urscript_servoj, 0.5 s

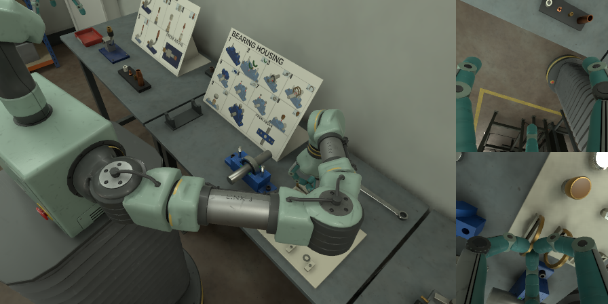R joints 94 66 -102 98 -119 98 13, 466 -420 54, 0 0 -100, -98 20 0, 6, tips 0 -12 133, 9 5 132, -8 5 133. L joints 155 70 -133 81 -134 148 -104, 379 554 325, 0 0 -100, 65 -76 0, 142, tips 0 82 147, 71 -41 147, -71 -41 147. Torso joints 355. Base. Camera -93 -565 792, 52 41 -75, 62 -78 0
servoj([1.6477, 1.1588, -1.7768, 1.7138, -2.0829, 1.7185, 0.2257]) # right
rq_move(245) # right
set_thumb([0.000, -0.012, 0.133]) # right
set_index([0.009, 0.005, 0.132]) # right
set_middle([-0.008, 0.005, 0.133]) # right
servoj([2.7095, 1.2197, -2.3166, 1.4068, -2.3435, 2.5853, -1.8105]) # left
rq_move(0) # left
set_thumb([0.000, 0.082, 0.147]) # left
set_index([0.071, -0.041, 0.147]) # left
set_middle([-0.071, -0.041, 0.147]) # left
set_torso([0.355])
set_base([0.000, 0.000, 0.0000])

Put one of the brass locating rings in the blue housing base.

servoj([1.8587, 1.1515, -1.8225, 1.7217, -2.0633, 1.9012, 0.1447]) # right
rq_move(255) # right
set_thumb([0.000, -0.005, 0.128]) # right
set_index([0.003, 0.001, 0.127]) # right
set_middle([-0.003, 0.001, 0.127]) # right
servoj([2.7146, 1.2148, -2.3209, 1.4011, -2.3441, 2.5901, -1.8174]) # left
set_torso([0.352])
set_base([0.000, 0.000, -0.0001])
